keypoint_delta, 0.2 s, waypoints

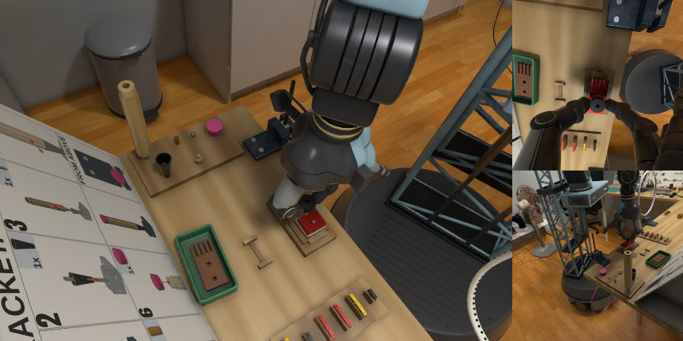R 113 507 290, 0 100 0, 81 0 59, 22, tips 0 -24 177, 30 124 157, 0 21 179, -30 125 157. Camera 578, 6 83 56, 100 -7 0

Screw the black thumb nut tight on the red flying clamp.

R500500500509500517493500483t500505497i500496503m500491496r500497502
